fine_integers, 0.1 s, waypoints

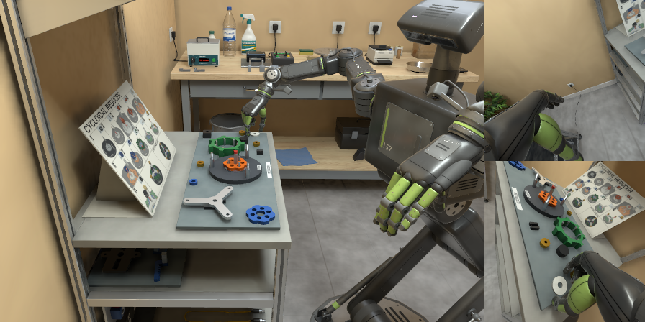R 262 -599 30, -1 0 -100, 93 36 -1, 31, tips 15 15 124, 15 79 125, 6 43 75, -10 40 66, -22 39 60. L 349 305 262, 0 0 -100, -100 -1 0, 96, tips 15 12 123, 21 -106 124, 4 -106 125, -13 -107 122, -28 -104 102. Base. Camera 781 691 618, -30 -83 -46, -94 34 1
26248,-59929,3048,-17801,-25801,66,3148,1509,1467,12412,1522,7899,12522,613,4331,7458,-984,4033,6645,-2162,3904,6006,34892,30484,26165,22289,-22077,-32,9600,1507,1199,12309,2109,-10566,12424,397,-10619,12530,-1254,-10690,12154,-2814,-10437,10222,0,0,0

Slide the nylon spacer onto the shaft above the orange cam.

26292,-59974,2502,-17776,-25746,165,3162,1468,1412,12458,1474,7911,12558,686,4333,7421,-988,4044,6673,-2129,3905,6042,34894,30536,26147,22216,-22204,-23,9600,1507,1199,12309,2109,-10565,12424,397,-10618,12530,-1254,-10690,12154,-2814,-10437,10222,-11,-34,-2
